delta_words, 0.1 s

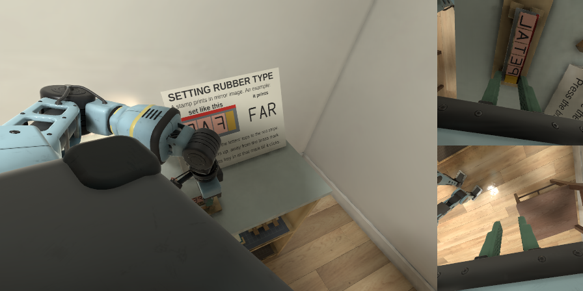R 459 342 -95, 0 100 1, 98 0 22, 29. L -35 523 294, 0 100 0, -38 0 92, 29. Base. Head 42 46. Camera 1373, 0 72 69, 100 0 0

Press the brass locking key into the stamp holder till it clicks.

R right 0 close 1 L down 1 tipaway 0 close 1 B500500500
